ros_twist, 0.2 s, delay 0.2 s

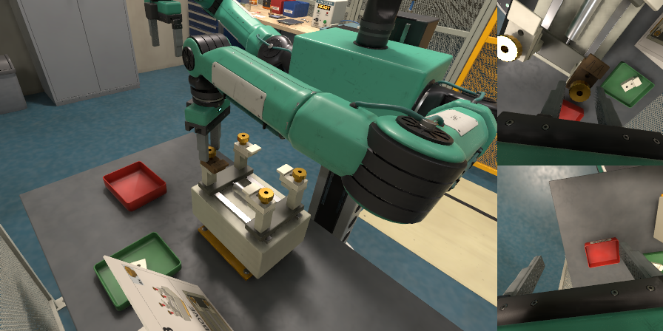R 317 -483 389, 0 0 -100, 0 100 0, 110. L 442 -134 265, 0 0 -100, 93 37 0, 42. Base. Camera 772 279 631, -59 -52 -61, -70 71 7

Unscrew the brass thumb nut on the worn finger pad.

right_twist: {linear: {x: 0.000, y: 0.000, z: 0.000}, angular: {x: 0.00, y: 0.00, z: 0.00}}
right_gripper: {position: 0.110}
left_twist: {linear: {x: 0.001, y: -0.002, z: -0.004}, angular: {x: 0.00, y: 0.00, z: 0.00}}
left_gripper: {position: 0.002}
cmd_vel: {linear: {x: 0.000, y: 0.000}, angular: {z: 0.00}}
